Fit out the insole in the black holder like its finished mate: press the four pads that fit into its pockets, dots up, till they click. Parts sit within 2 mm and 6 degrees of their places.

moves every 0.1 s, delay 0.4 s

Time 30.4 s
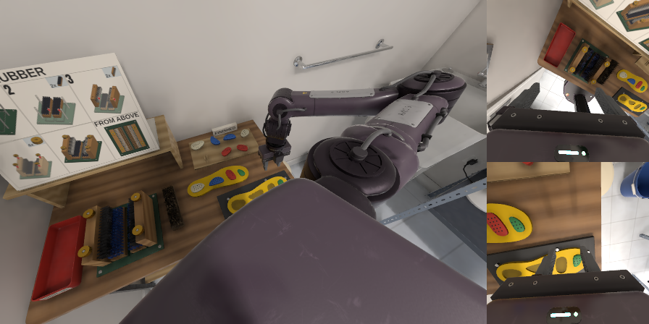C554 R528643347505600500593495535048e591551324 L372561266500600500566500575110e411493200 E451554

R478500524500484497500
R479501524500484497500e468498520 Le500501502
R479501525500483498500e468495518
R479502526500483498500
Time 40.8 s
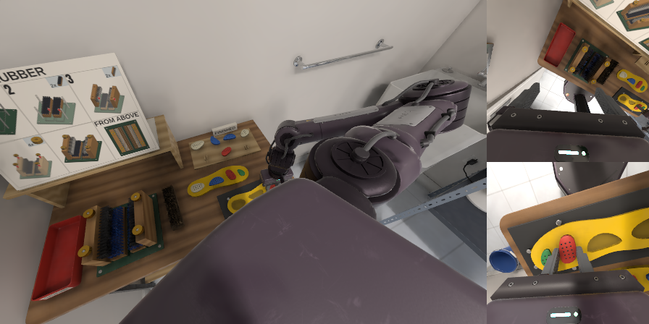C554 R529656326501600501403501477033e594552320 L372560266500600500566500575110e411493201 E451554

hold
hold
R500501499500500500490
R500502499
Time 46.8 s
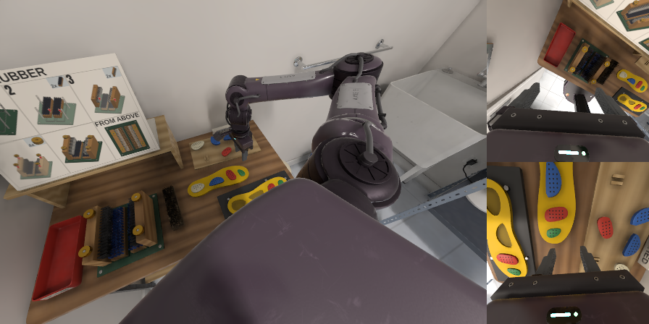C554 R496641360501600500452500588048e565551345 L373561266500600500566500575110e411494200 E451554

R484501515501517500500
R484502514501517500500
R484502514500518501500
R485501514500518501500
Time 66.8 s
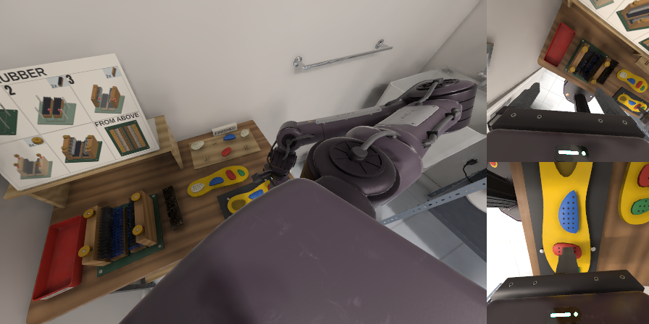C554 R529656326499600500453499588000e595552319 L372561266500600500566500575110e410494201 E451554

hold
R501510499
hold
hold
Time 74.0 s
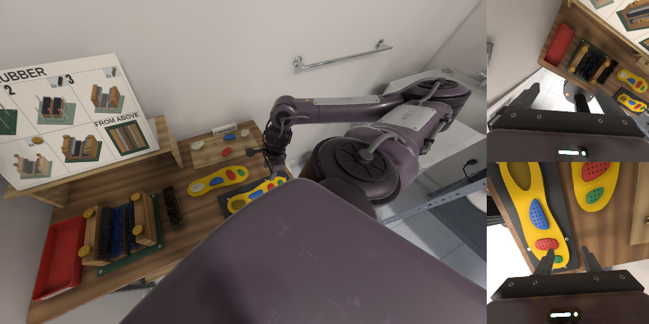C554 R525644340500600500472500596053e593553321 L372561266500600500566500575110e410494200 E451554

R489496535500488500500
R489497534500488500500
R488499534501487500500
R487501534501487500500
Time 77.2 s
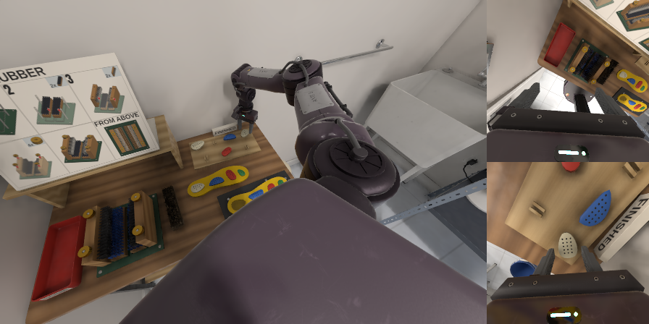C554 R502654410500600500412500547053e538557351 L373560265500600500566500575110e411493199 E451554

R499503498
hold
hold
R500499498
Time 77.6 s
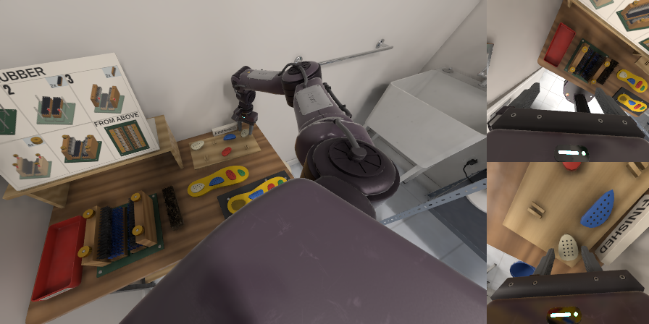C554 R502656410500600500412500547053e538558351 L373560265500600500566500575110e411493199 E451554

hold
hold
R501499498500500500494
hold
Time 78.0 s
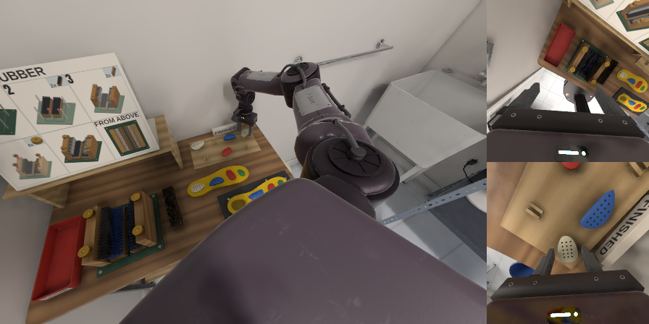C554 R502657410500600500412500547053e538558351 L373560265500600500566500575110e411493199 E451554

hold
hold
R500498498501500500494
hold
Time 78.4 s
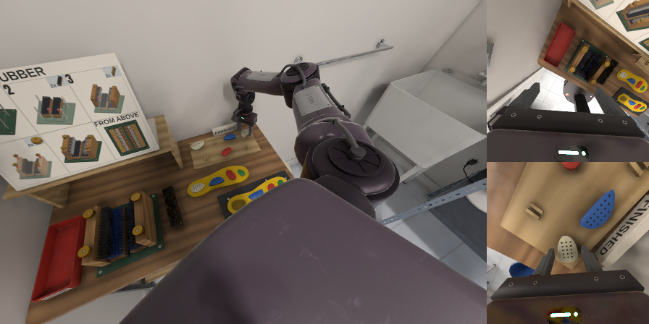C554 R502658410500600500412500547053e537558351 L373560265500600500566500575110e411493199 E451554

R500498499500500500494
hold
R501499498500500500494
hold
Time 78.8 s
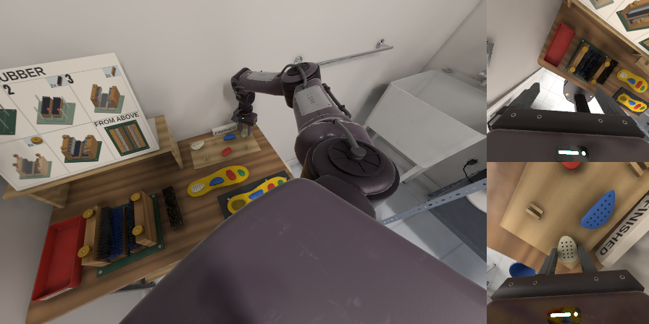C554 R502657410500600500412500547041e538558351 L373560265500600500566500575110e411493199 E451554

hold
hold
R500495498
R499491496
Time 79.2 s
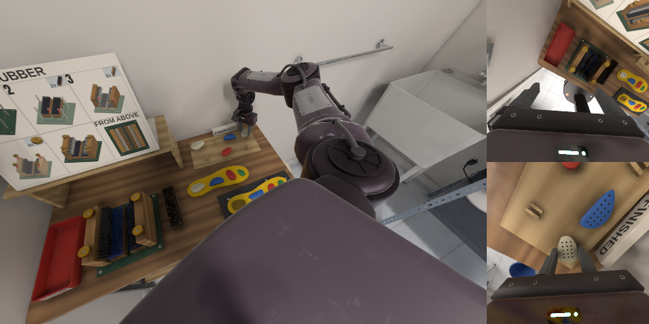C554 R502657410500600500412500547040e538558351 L373560265500600500566500575110e411493199 E451554

R499485491
R498480485
R498480477500498500500
R497482472500495499500
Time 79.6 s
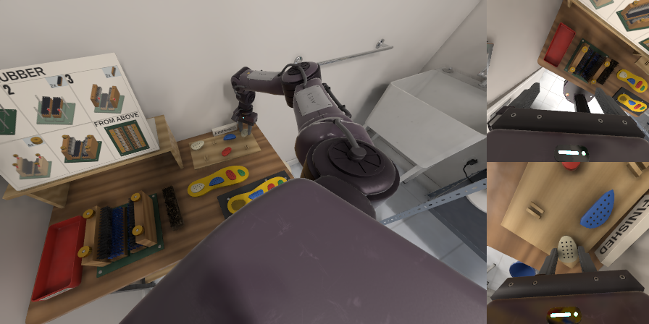C554 R502656410500600500412500547040e538558351 L373560265500600500566500575110e411493199 E451554

R497485473500489499500
R498489477499484500500e510492498
R499492478499483500500
R499492477500482500500
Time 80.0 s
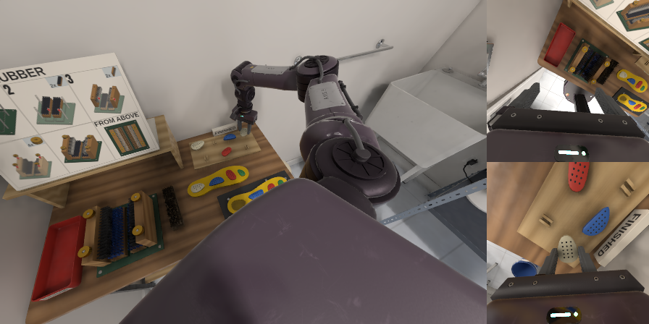C554 R501649402500600500411500545040e546554350 L373560265500600500566500575110e411493199 E451554

R500493476500482500500
R500493474499482500500
R500495473499482500500
R499496474500482500500
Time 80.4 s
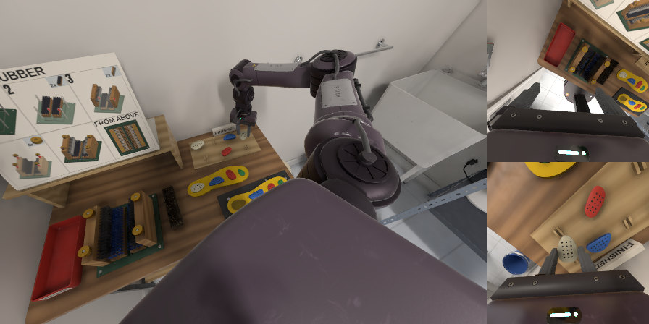C554 R500644392501600500403501523040e553551349 L372560265500600500566500575110e411493200 E451554

R497497474500482500500
R497497474500482500500
R498497475500482500500
R498497476499482500500
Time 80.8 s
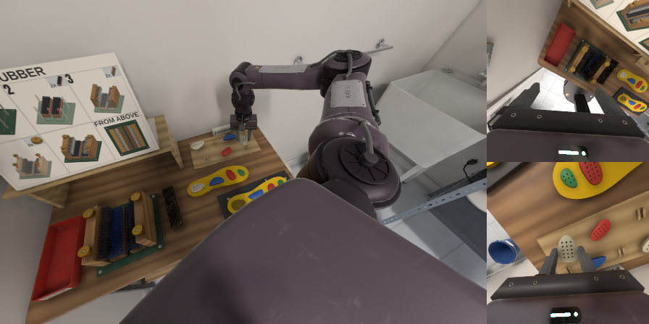C554 R499642382501600500400501494040e559550347 L372560265500600500566500575110e411493200 E451554

R499497476499482500500
R499498476500482500500
R498498476500482500500
R498499475500482499500
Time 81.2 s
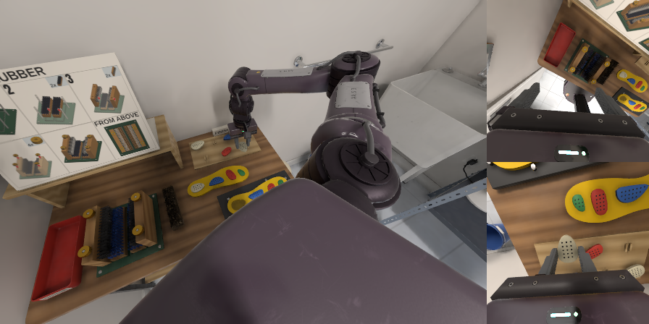C554 R498641371501600500406501466040e563550345 L372560266500600500566500575110e411493200 E451554

R498499476500482499500
R498499476499482500500
R499499476499482500500
R499499475500482500500e498498500
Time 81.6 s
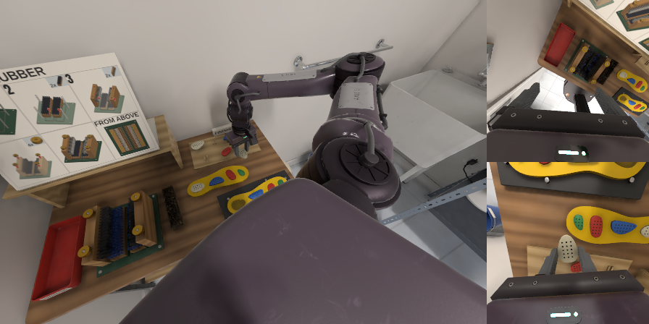C554 R497641361501600500419501441040e565551344 L372560266500600500566500575110e411493200 E451554

R499499475500482500500e497497500
R499500475500483500500e496498502
R499501475500483500500
R498502475500482500500
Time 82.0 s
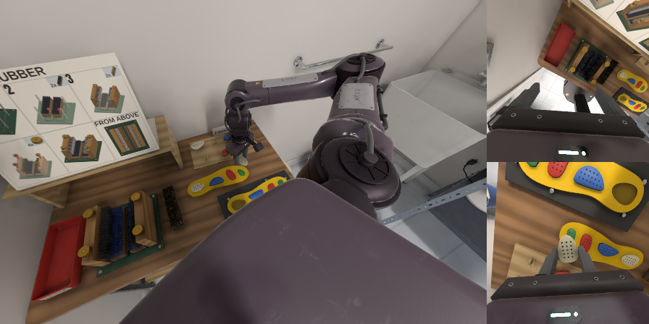C554 R497641350501600500439501421040e566551344 L372560266500600500566500575110e411493200 E451554

R497503475499482500500
R497503476499482500500
R498503476500482500500
R498504476500482500500
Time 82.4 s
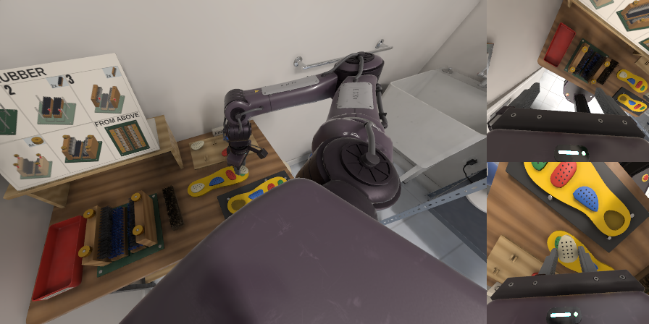C554 R496641340501600501463501407040e565550345 L372561266500600500566500575110e411493200 E451554

R499504476500482500500
R499504475500482500500
R498505476500482500500
R498507477500482500500e480499506
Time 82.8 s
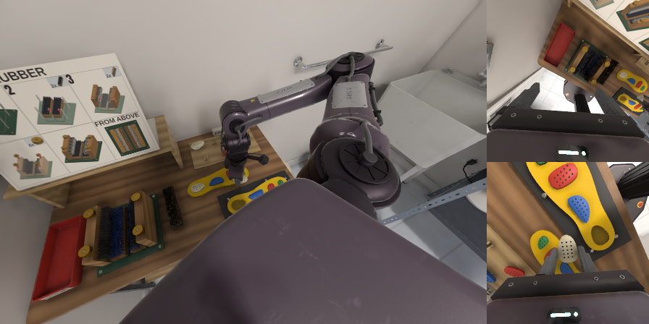C554 R495643329501600500490501400040e562551346 L372561266500600500566500575110e411493200 E451554

R499509478500482500500
R500511480500484500500
R500514481499490500500
R499516483
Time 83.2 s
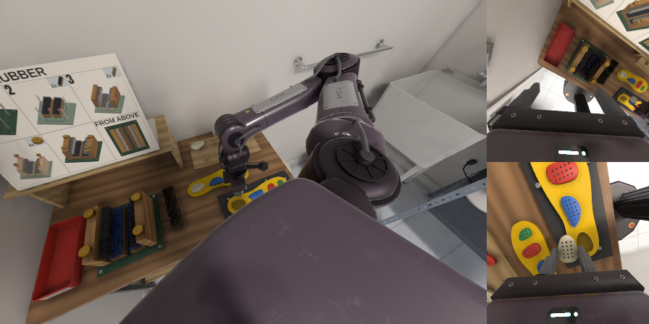C554 R494646319501600501519500402040e556552348 L372561266500600500566500575110e411493200 E451554

R499514489
R500509495
R500504498
hold
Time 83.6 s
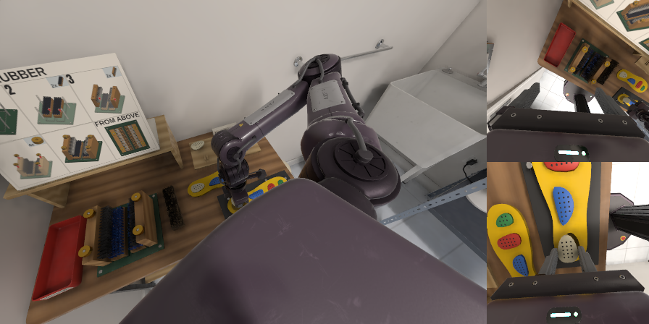C554 R493652310501600500538500407040e548554350 L372560266500600500566500575110e411493200 E451554

hold
hold
R500499499501500500500
hold
